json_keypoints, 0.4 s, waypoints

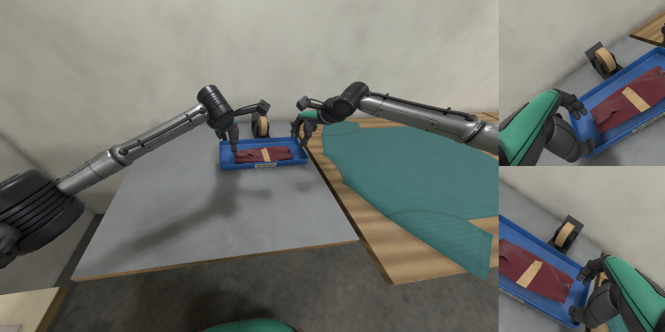R 639 -252 96, 5 12 -99, 100 3 5, 43, tips 15 18 124, 24 76 126, 7 76 125, -10 40 66, -21 39 59. L 627 -26 93, 4 -11 -99, -100 2 -4, 42, tips 15 -19 124, 24 -75 125, 6 -75 125, -10 -40 66, -22 -39 60. Base. Camera 178 -12 431, 71 -11 -69, -12 -99 3
{"right": {"points": [633.2, -266.0, 214.9, 607.5, -253.0, 94.2, 670.5, -251.3, 97.5], "thumb": [14.6, 18.0, 124.4], "index": [24.1, 76.1, 125.5], "middle": [6.6, 76.0, 125.4], "ring": [-9.8, 40.1, 66.1], "little": [-21.0, 39.4, 59.1]}, "left": {"points": [621.9, -12.7, 212.4, 595.8, -25.0, 91.9, 657.3, -26.1, 94.5], "thumb": [15.0, -18.7, 124.2], "index": [23.7, -75.2, 125.4], "middle": [6.3, -75.4, 125.3], "ring": [-9.7, -40.1, 66.1], "little": [-21.7, -38.7, 59.8]}, "base": [0.0, 0.0, 0.000]}

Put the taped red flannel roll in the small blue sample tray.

{"right": {"points": [575.5, -269.6, 259.3, 542.6, -269.2, 138.7, 612.0, -257.7, 140.3], "thumb": [14.7, 13.9, 124.3], "index": [24.0, 79.4, 125.5], "middle": [6.6, 79.3, 125.3], "ring": [-9.8, 40.0, 66.1], "little": [-21.4, 39.5, 58.6]}, "left": {"points": [578.0, 9.9, 250.0, 545.5, 5.8, 129.4, 615.0, -1.6, 131.2], "thumb": [15.1, -14.1, 124.7], "index": [23.7, -79.0, 125.3], "middle": [6.2, -79.3, 125.2], "ring": [-9.7, -40.2, 65.7], "little": [-21.5, -38.7, 59.8]}}
